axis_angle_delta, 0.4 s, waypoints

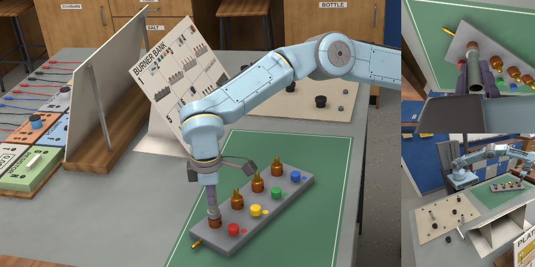R 604 421 109, 0 0 -100, 30 -95 0, 20. Base. Camera 262 1320 860, 31 -80 -52, -95 -30 -11

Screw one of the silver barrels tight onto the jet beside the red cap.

position: 0.1 0.0 0.0; rotation: 0.00 0.00 -1.00 9.0; gripper: 1.2
base: 0.0 0.0 0.0
